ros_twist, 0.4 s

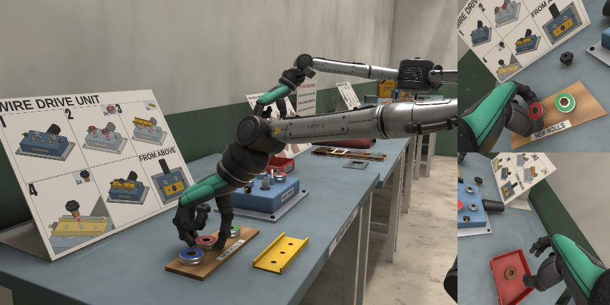R 680 -37 139, 0 0 -100, 67 74 0, 46, tips 15 16 125, 24 78 126, 6 77 126, -10 41 66, -21 39 59. L 485 503 23, 0 0 -100, -97 -24 0, 37, tips 15 -21 124, 24 -73 125, 6 -73 125, -10 -40 66, -22 -39 60. Base. Camera 57 1016 319, 58 -79 -20, -80 -59 0

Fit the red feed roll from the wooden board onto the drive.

right_twist: {linear: {x: 0.000, y: 0.000, z: 0.000}, angular: {x: 0.00, y: 0.00, z: 0.00}}
right_gripper: {position: 0.047}
right_thumb: {thumb_x: 0.000, thumb_y: 0.000, thumb_z: 0.000}
right_index: {index_x: 0.000, index_y: 0.000, index_z: 0.000}
right_middle: {middle_x: 0.000, middle_y: 0.000, middle_z: 0.000}
right_ring: {ring_x: 0.000, ring_y: 0.000, ring_z: 0.000}
right_little: {little_x: 0.000, little_y: 0.000, little_z: 0.000}
left_twist: {linear: {x: 0.000, y: 0.000, z: 0.000}, angular: {x: 0.00, y: 0.00, z: 0.00}}
left_gripper: {position: 0.017}
left_thumb: {thumb_x: 0.009, thumb_y: -0.083, thumb_z: -0.039}
left_index: {index_x: -0.004, index_y: 0.050, index_z: -0.017}
left_middle: {middle_x: -0.003, middle_y: 0.049, middle_z: -0.017}
left_ring: {ring_x: 0.000, ring_y: 0.000, ring_z: -0.005}
left_little: {little_x: 0.002, little_y: 0.000, little_z: -0.007}
cmd_vel: {linear: {x: 0.000, y: 0.000}, angular: {z: 0.000}}
